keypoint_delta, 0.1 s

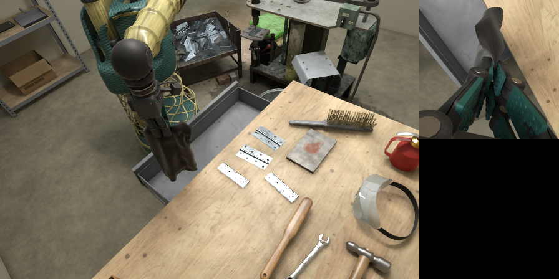R -205 539 487, 1 100 0, -1 0 -100, 4. Camera 1673, -10 77 63, 99 13 0

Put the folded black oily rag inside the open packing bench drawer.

R490514498503500507494500499
